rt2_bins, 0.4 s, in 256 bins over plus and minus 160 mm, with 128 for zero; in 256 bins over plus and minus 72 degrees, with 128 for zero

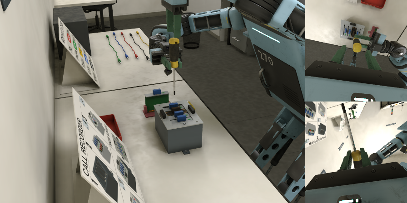R 476 -29 274, -1 100 0, -100 -1 -1, 26. L 477 -29 393, 0 1 -100, 1 -100 -1, 60. Base. Camera 794 965 702, -20 -85 -48, -97 25 -4

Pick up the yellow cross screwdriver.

0 128 128 128 128 128 128 255 127 126 99 131 127 128 117 128 128 128
